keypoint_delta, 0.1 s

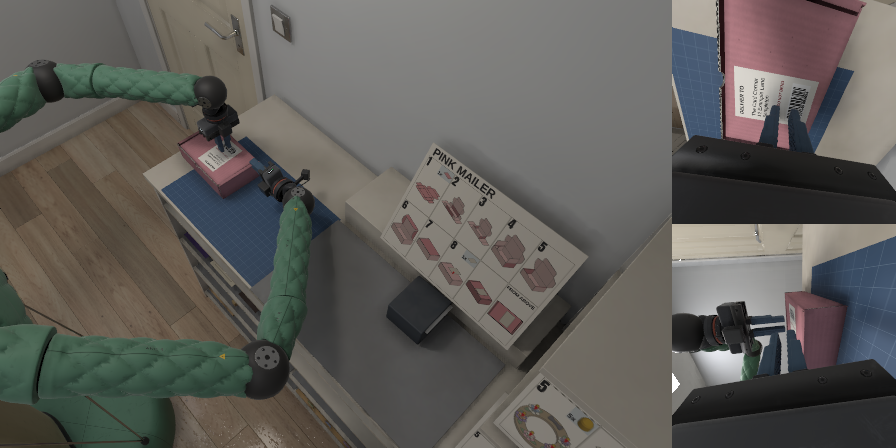R -234 1153 985, -65 12 75, 20 98 2, 10. L -336 1156 1063, 0 100 0, 74 0 67, 14. Base. Camera 1253, 0 83 56, 100 0 0

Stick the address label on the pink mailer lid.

R499499499500500500501500500 L499496499500500500500500500 B500500500
